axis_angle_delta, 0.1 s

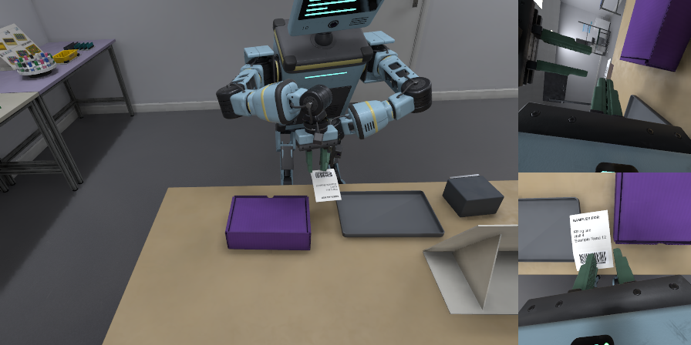R 610 -174 195, 11 1 -99, -1 -100 -1, 30. L 574 -137 156, 88 -46 -12, -13 2 -99, 0. Base. Camera 1378 -440 782, -80 9 -60, 17 98 -6

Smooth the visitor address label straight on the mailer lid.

right position: 0.0 0.0 0.0
left position: 0.0 0.0 0.0; gripper: 0.0
base: 1.1 -3.3 -1.9
